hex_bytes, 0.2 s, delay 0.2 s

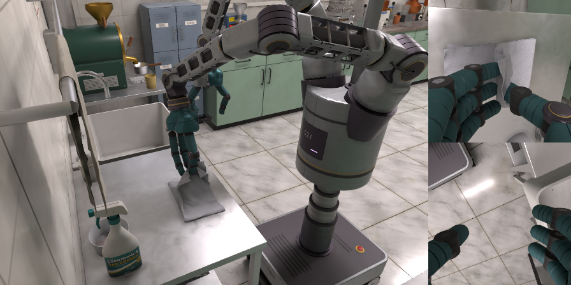R -31 679 1450, 0 100 0, -100 0 0, 106, tips 0 -68 232, 37 66 235, 0 66 234, -37 65 235. L -94 709 981, 17 91 -37, 39 -41 -83, 0, tips 0 14 231, 37 -9 234, 0 -14 235, -37 -10 234. Camera 1695, 0 52 86, 100 0 0

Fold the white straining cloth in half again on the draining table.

7FD7FB7FE80080080178E8008008008008008008008008008008008007FA7AC816714808806FFF800800800800800800800800800800800800
